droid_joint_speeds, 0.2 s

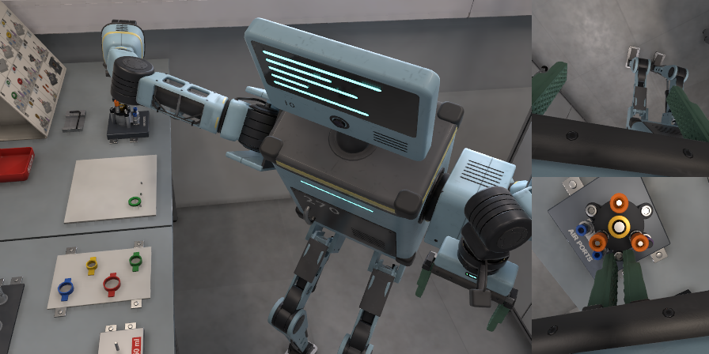R joints 152 65 70 71 81 95 18, -3 -786 85, 20 4 -98, 41 -91 5, 8. L joints 31 128 30 129 -43 85 -133, 319 292 244, 0 0 -100, 0 -100 0, 110. Torso joints 366. Base. Camera 909 260 951, -65 -38 -66, -53 85 3

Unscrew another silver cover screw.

[0.02, 0.00, 0.00, -0.04, -0.04, -0.01, -0.96, 0.79, 0.00, 0.00, 0.00, 0.00, 0.00, 0.00, 0.00, 0.00, 0.000, 0.000, 0.000, 0.00]
